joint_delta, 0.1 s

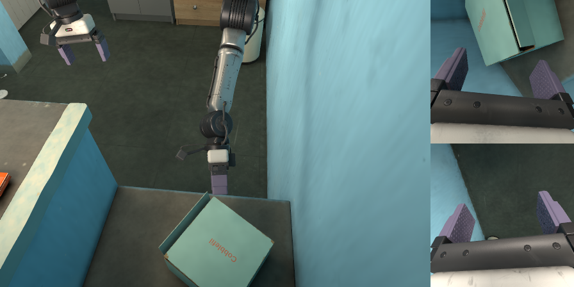R joints 42 31 -70 105 50 -81 -141, 437 -82 378, 6 18 -98, 45 -88 -13, 94. L joints 10 -1 18 54 -58 -17 152, 522 383 162, 69 43 -58, -49 -31 -81, 94. Torso joints 483. Base. Camera 877 566 863, -54 -30 -78, -48 88 0

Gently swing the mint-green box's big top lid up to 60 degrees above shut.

L533512513453480515514500 B500500500
